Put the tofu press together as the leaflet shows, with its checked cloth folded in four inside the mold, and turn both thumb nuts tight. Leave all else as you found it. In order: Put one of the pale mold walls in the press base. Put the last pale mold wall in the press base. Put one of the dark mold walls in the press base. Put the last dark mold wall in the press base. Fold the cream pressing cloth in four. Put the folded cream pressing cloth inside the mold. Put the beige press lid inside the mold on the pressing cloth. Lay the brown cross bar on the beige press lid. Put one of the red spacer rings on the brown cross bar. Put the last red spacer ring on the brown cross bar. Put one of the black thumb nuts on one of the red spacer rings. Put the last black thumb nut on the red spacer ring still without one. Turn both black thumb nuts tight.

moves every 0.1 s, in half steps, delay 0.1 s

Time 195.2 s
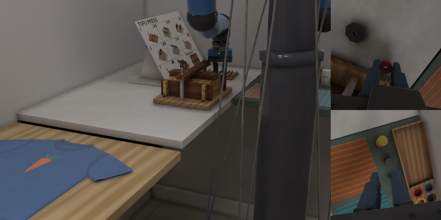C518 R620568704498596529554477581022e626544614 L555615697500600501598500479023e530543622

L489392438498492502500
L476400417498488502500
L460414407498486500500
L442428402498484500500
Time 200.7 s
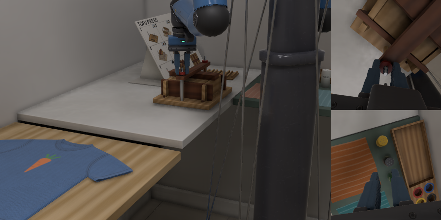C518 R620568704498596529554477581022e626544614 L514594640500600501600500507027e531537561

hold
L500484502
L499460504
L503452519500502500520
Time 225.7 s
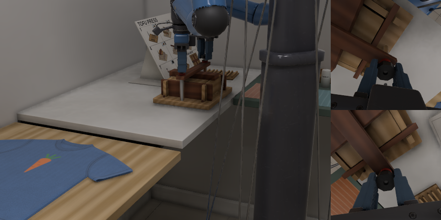C518 R538592690500600500446500584031e605543647 L514592640500600500480500402031e531537562

R502498500500608500500 L498500502502608500500
R502498500500600500500 L498500502502598500500
R502498500500560500500 L499500504502560502500
R502498500500520500500 L499500504502520500500
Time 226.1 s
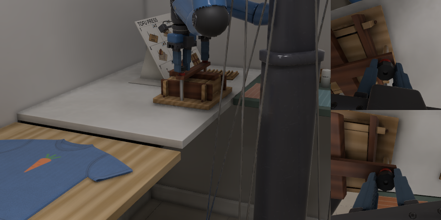C518 R538592690500600500523500597031e605543647 L514592640500600500416500446031e531537562

L499500504502504500500
hold
R502498500500500500514 L499500504502498500515
R502498500500500500511 L499500504502498500511
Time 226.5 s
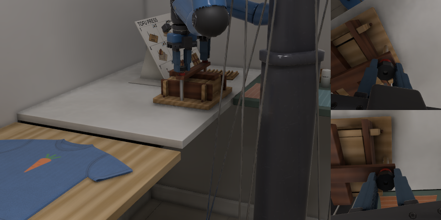C518 R538592690500600500532500595031e605543647 L514592640500600500411500454031e531537562

hold
hold
hold
hold
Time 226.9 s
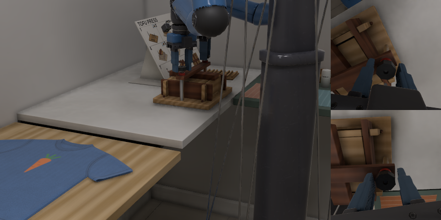C518 R539592690500600500532500595042e605543647 L514592640500600500411500454042e531537562

R500498498500492500500 L500498498500492500500
R498498498500452500500 L500498498500454500500
R498500500500410500500 L500500500500412500500
R500500500500394500500 L500500500500394500500
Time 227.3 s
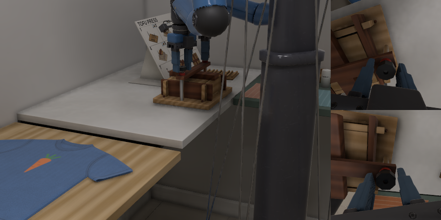C518 R539592690500600500507500600042e605543647 L514592640500600501425500433042e531537562

R502500500500392500500 L500498500500390500500
R502500500500390500500 L500498500500390500500
R500500500500390500500 L500500502500390500500
R500500500500390500500 L500500500500390500500
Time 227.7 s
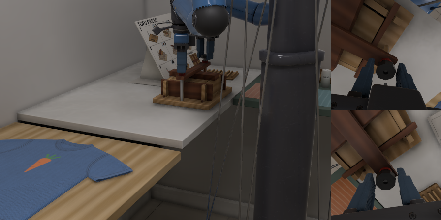C518 R539592690500600500430500572042e605543647 L514592640500600500500500400042e531537562

R498498500500390500500 L500498498500390500500
R500498500500390500500 L500498500500390500500
R500500498500390500500 L500500500500390500500
R500500498500390500500 L500500500500390500500
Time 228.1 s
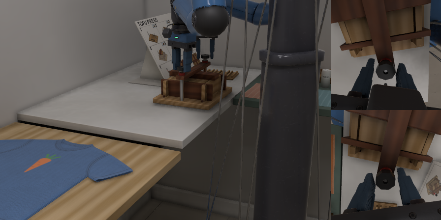C518 R539592690500600500400500495042e605543647 L514592640499600500575501434042e530537562

R500500500500390500500 L500500498500390500500
R502500500500390500500 L500500500502390500500
R502500500500392500500 L500500500502392500500
R500500500500390500500 L500500500500390498500
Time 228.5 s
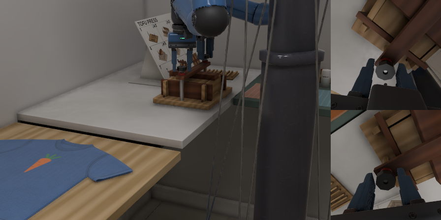C518 R539592690500600500437500422042e605543647 L514592640499600500599501512042e530537562

R500500500500390500500 L500500500500390498500
R500500500500390500500 L500500500500390500500
R500500500502390500500 L500500500500390500500
R500498500502390500500 L500498500500390500500
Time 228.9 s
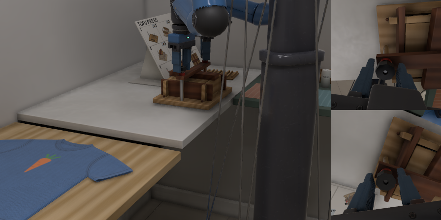C518 R539592690500600500517500401042e605543647 L514592640499600500557500583042e531537562

R500498500500390500500 L502498498502390500500
R500498500500390500500 L502498498502390500500
R500498500500390500500 L500500500500390500500
R500500500500390500500 L498500502500390500500
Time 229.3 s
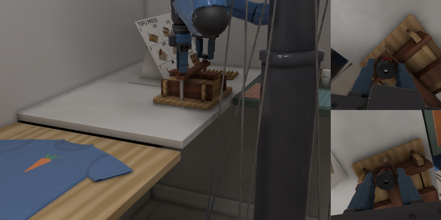C518 R539592690500600500585500447042e605543647 L514592640499600500476500597042e531537562

R500500500500390500500 L500500500500390500500
R500500500500390500500 L500500500500390500500
R500500500500398500500 L500500500502398500500
R500500500500438500500 L502498498502438500500
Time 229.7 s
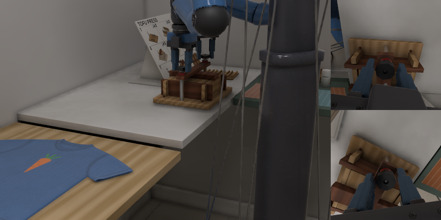C518 R539592690500600500596500528042e605543647 L514592640500600500412500547042e531538562

L502498498500480500500
R500498498500498500500 L500500500
L500500500500500500500
R500500500500500500500 L500500500
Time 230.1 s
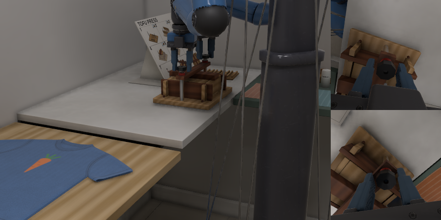C518 R539591690500600500589500545042e605543647 L514592640500600500405500530042e531537562

R500500500500500500460 L500500500500500500460
R500500500500500500460 L500500500500500500460
R500500500500500500460 L500498500500500500460
L500498500500500500462
R500498500500500500469
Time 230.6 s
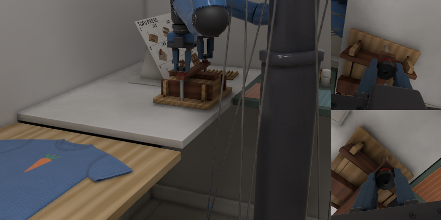C518 R539592690501600500589500545031e605543647 L514592640500600500405500530031e531537562

hold
R500498500500508500500 L500500500500508500500
R500498500500546500500 L500498500500548500500
R500500500500588500500 L500498500500588500500
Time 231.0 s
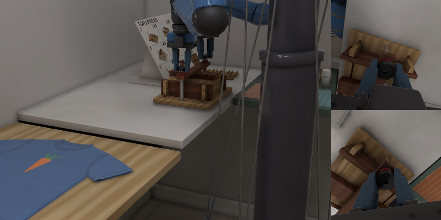C518 R539592690500600500592500538031e605543647 L514592640500600500407500537031e531537562

R500500500500608500500 L500498500500606500500
R500500500500610500500 L502500500500610500500
R500500500500610500500 L500500500500610500500
R500498500500610500500 L500500500500610500500
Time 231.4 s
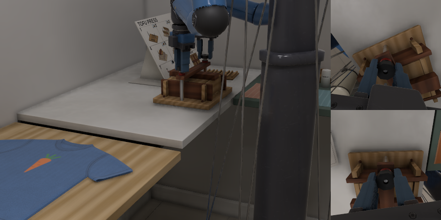C518 R539592690500600500592500460031e605543647 L514592640500600500462500593031e531537562

R500498500500610500500 L500500500500610502500
R500500500500610500500 L500500500500610500500
R500500500500610500500 L500500500500610500500
R500500500500610500500 L500500502500610502500
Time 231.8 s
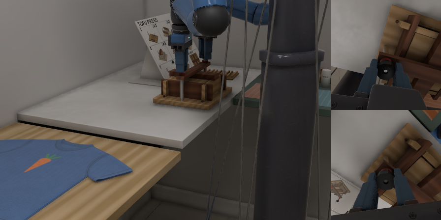C518 R539592690500600500531500405031e605543647 L514592640500600500544500590031e531537562

R500500500500610500500 L500500502500610502500
R500500500500610500500 L500500500500610502500
R500500500500610500500 L500500500500610502500
R500500500500610500500 L500500500500610502500
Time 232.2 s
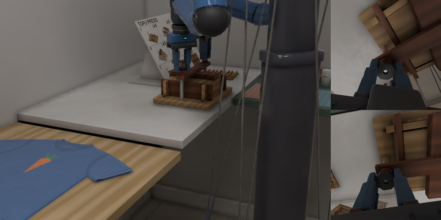C518 R539592690500600500449500414031e606543647 L514592640500600500596500527031e531537562

R500500498500610500500 L500500500500610502500
R500500498500610500500 L500500500500610502500
R502500498500610500500 L500500500500610502500
R502500500500610500500 L502500500500610502500
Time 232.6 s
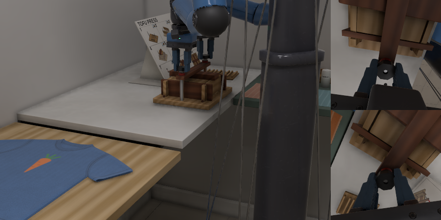C518 R539592690500600500402500481031e606543647 L514592640500600500584500445031e531537562

R502500500498610500500 L502500500502610502500
R502500500500610500500 L502500500502610502500
R500500500500610500500 L502500500500610502500
R500500500500610500500 L502500500500610500500
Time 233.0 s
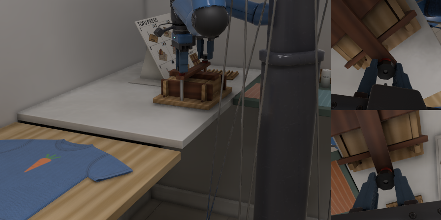C518 R539592690500600501421500561031e606543647 L514592640500600500515500401031e531537562

R500500500500610500500 L502500500502610500500
R500500500500610500500 L502500500500610500500
R500500498500610500500 L502500500500610500500
R500500498500602502500 L500500500500602500500
